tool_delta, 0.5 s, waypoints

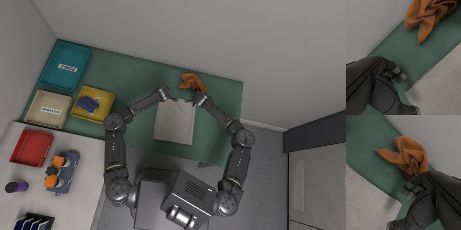R 261 1147 463, -2 99 -16, 16 16 97, 50, tips 12 8 104, 18 71 105, 3 71 105, -10 71 102, -23 73 92. L 75 1146 485, -3 99 -16, -16 -16 -97, 50, tips 12 -8 104, 18 -70 105, 3 -71 105, -11 -71 102, -23 -73 92. Base. Camera 1213, 10 95 30, 99 -11 0

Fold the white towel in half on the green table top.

R517524497499499495501t500500500i500500500m500500500r500500500l500500500 L483485498500501495501i500500500m500500500r500500500l500500500 B483513478
